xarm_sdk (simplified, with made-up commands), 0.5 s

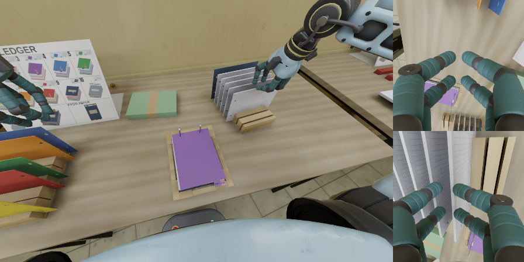R 476 -315 171, 32 5 -95, -94 -15 -32, 12, tips 19 -27 131, 19 1 127, -19 1 127, -19 -27 131. L 394 313 226, -12 -12 -99, 96 23 -14, 6, tips 19 12 131, 19 -11 131, -19 -11 131, -19 11 131. Base. Camera 125 -13 446, 58 -10 -80, -18 -98 0
right.set_servo_cartesian([476.3, -314.7, 170.5, -161.4, 0.0, -81.0])
right.set_gripper_position(93)
right.move_thumb(18.8, -27.5, 131.4)
right.move_index(18.6, 1.0, 126.9)
right.move_middle(-18.6, 0.8, 126.7)
right.move_ring(-18.6, -26.6, 131.4)
left.set_servo_cartesian([394.0, 313.2, 225.8, -171.9, 5.0, 104.4])
left.set_gripper_position(49)
left.move_thumb(18.6, 11.5, 131.2)
left.move_index(18.6, -11.1, 131.0)
left.move_middle(-18.6, -11.3, 130.8)
left.move_ring(-18.6, 11.1, 130.8)
base.move(0.0, 0.0, 0.0)

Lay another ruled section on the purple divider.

right.set_servo_cartesian([476.3, -314.0, 170.7, -161.4, 0.0, -81.1])
right.set_gripper_position(94)
right.move_thumb(18.8, -28.1, 130.8)
right.move_index(18.6, 1.2, 126.1)
right.move_middle(-18.6, 0.7, 126.7)
right.move_ring(-18.6, -26.6, 131.7)
left.set_servo_cartesian([418.7, 444.4, 212.5, -178.0, 1.1, 94.7])
left.move_thumb(18.6, 11.5, 130.7)
left.move_index(18.6, -11.4, 131.1)
left.move_middle(-18.6, -11.6, 131.0)
left.move_ring(-18.6, 11.5, 130.9)
base.move(-0.1, 0.0, 0.0)
